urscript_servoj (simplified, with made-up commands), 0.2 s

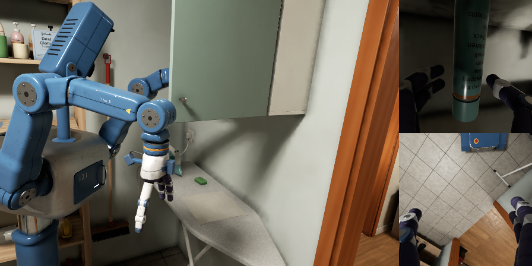R joints 162 0 80 0 -81 -90, 546 -225 1241, 0 0 -100, 0 100 0, 126, tips 0 -75 146, 12 74 147, -12 74 147. L joints 153 0 48 -74 -64 -19, 686 426 1545, 48 87 -13, -88 48 -1, 61, tips 0 40 146, 12 -39 147, -12 -39 147. Torso joints 741. Camera 800 -769 1601, -26 93 -26, 96 29 7
right: servoj([2.8213, -0.0004, 1.3890, 0.0004, -1.4161, -1.5706])
right: rq_move(0)
right: set_thumb([0.000, -0.075, 0.146])
right: set_index([0.012, 0.074, 0.147])
right: set_middle([-0.012, 0.074, 0.147])
left: servoj([2.6657, -0.0033, 0.8328, -1.2941, -1.1253, -0.3308])
left: rq_move(131)
left: set_thumb([0.000, 0.040, 0.146])
left: set_index([0.012, -0.039, 0.147])
left: set_middle([-0.012, -0.039, 0.147])
set_torso([0.741])

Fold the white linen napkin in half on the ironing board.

right: servoj([2.8228, 0.0021, 1.3911, -0.0012, -1.4151, -1.5712])
left: servoj([2.7111, -0.0527, 0.8850, -1.2691, -1.1704, -0.3104])
left: rq_move(127)
left: set_index([0.012, -0.040, 0.147])
